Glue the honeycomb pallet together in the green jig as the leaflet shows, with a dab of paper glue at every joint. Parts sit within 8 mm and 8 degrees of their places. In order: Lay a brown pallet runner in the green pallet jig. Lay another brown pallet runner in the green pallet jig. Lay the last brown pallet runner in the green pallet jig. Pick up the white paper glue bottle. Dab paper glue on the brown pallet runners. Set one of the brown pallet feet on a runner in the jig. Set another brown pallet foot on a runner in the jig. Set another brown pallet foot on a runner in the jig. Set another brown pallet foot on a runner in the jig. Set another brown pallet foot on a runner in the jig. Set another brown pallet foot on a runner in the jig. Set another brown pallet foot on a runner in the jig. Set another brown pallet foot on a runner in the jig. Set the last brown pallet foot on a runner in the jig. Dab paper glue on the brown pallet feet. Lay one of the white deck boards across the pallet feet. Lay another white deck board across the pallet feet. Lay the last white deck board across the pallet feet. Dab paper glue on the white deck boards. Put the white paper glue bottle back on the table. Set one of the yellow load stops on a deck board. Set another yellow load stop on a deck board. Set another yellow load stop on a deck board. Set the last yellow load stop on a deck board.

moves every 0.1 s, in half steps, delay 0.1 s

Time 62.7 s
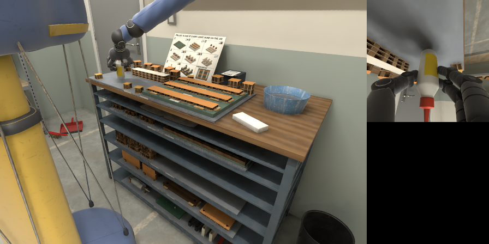C527 R407573564474568568407500464035t500469676i515530678m485524677e534461503

hold
hold
hold
R494504502490500497500e502500499
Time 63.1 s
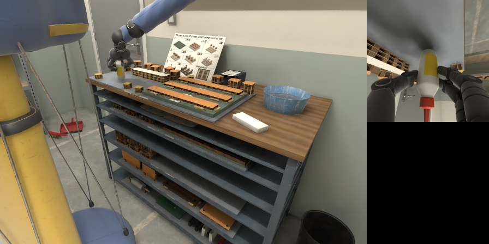C527 R407574563474568569407500464035t500469676i515530678m485524677e534461503

R496510506483500494500e493504505
R497514508479500491500e484496519
R498516505480500493500e475484529
R499512503487500494500
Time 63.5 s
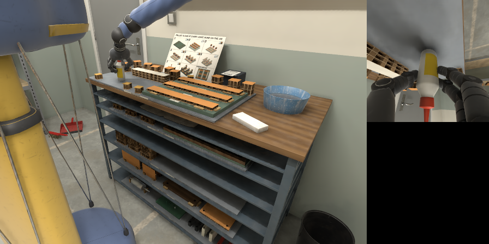C527 R407577565476576561407500464035t500469676i515530678m485524677e532462504

R500508500
R497502497497500499500
hold
hold
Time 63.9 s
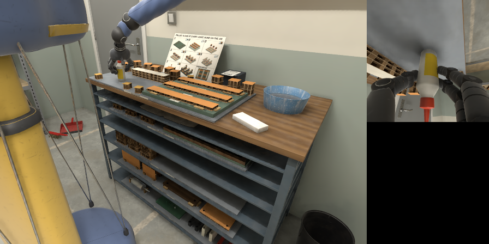C527 R407579565478579558407500464035t500469676i515530678m485524677e530460507

hold
R497498499
hold
hold
hold
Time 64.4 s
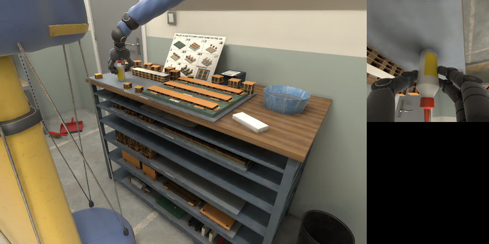C527 R407579565478579557407500464035t500469676i515530678m485524677e529460508

R497496499
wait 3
Rt500515496i500486496m500491498
R497498499t500507498i500493498m500496499
R497500497t500499500i500501500m500501500
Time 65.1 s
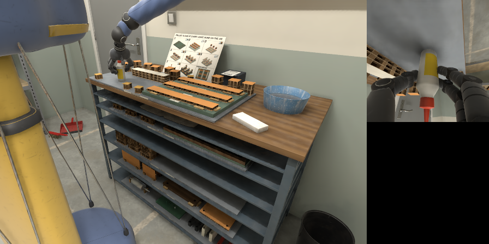C527 R407578565478579557407500464035t500469676i515530678m485524677e529460508

Rt500498500i500502500m500502500
Rt500497500i500503500m500503500
Rt500497500i500503500m500503500
Rt500491500i500508500m500513500
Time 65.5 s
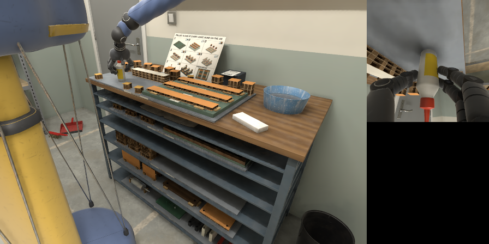C527 R407579565478579557407500464040t500467676i515532678m485526678e529460508

Rm500513500
R497498499
Rt500498500
hold
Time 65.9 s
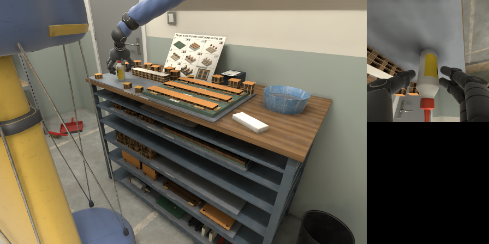C527 R407579565478579557407500464058t500458676i515540678m485539678e529460508

hold
R497496499
R497496497505500502500
R497498497515500505500
R497500493523500508500
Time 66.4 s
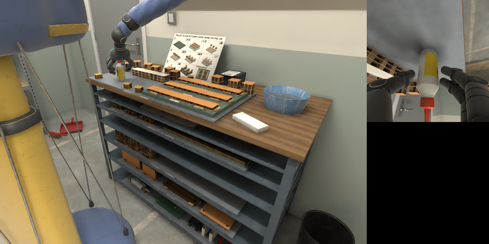C527 R407579565477577559407499464060t500458676i515540678m485540678e530461507

R499498492528500510500e545582419
R500496494530500512500e545600407
R502498495530500512500e535608404
R503496497530500510500e522600414
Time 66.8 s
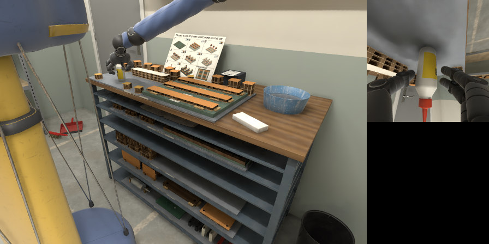C527 R406579564472565571407499464060t500458676i515540678m485540678e537475494

R503498497525500507500
R502498499517502504500
hold
hold
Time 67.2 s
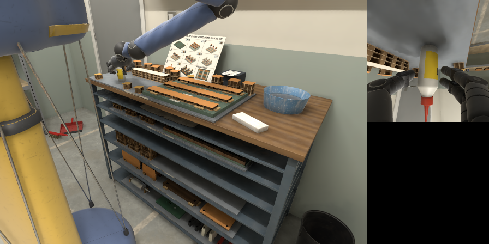C527 R407578564470554579407500465060t500458676i515540678m485540678e539490483

hold
hold
hold
R497496497
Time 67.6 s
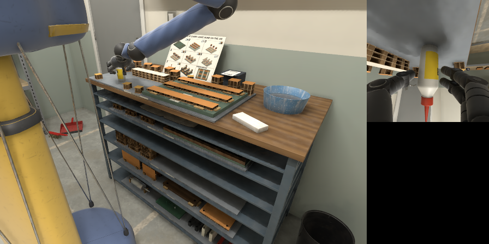C527 R407578564470553579406500465060t500458676i515540678m485540678e539491482

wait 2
Rt500501500i500499500m500499500
Rt500505500i500495500m500495500
R497498499500498500500
Rt500504500m500495500
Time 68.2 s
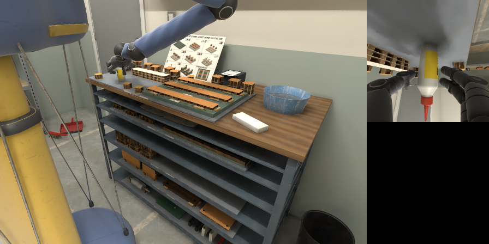C527 R407578563470553579406500465057t500459676i515539678m485539678e539491482

Rt500504500i500496500m500495500
Rt500504500i500496500m500495500
Rt500504500i500496500m500495500
Rt500504500i500496500m500496500
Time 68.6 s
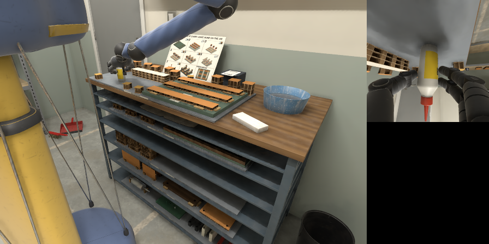C527 R407578563469553579407500464046t500465676i515534678m485533678e539491482

Rt500504500i500496500m500496500
Rt500499500i500501500m500496500
R497496497i500501500m500496500
R497480497t500506499i500495499m500497499
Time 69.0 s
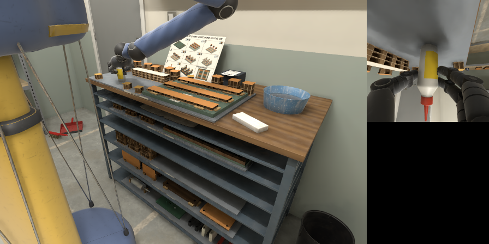C527 R407578563469553579407500464042t500466677i515532678m485529678e539491482

R502460495500504504500t500514497i500490498m500493498
R520450479493518531500t500519495i500486497m500490497
R537454457484532558500t500515495m500490497e551494417
R551466443481542576500t500514496i500483496m500491498e555502394
